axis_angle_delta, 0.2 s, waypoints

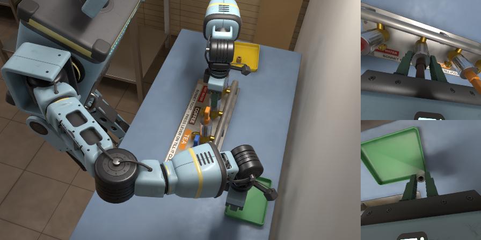R 604 -318 75, 0 0 -100, -6 -100 0, 19. L 474 24 123, 0 0 -100, 1 -100 0, 39. Base. Camera 573 -822 1033, -16 61 -77, 97 26 0

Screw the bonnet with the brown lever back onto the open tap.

right position: 0.0 0.0 0.0; gripper: 0.9
left position: 0.1 0.0 0.0; rotation: 0.00 0.00 -1.00 25.8; gripper: 2.9
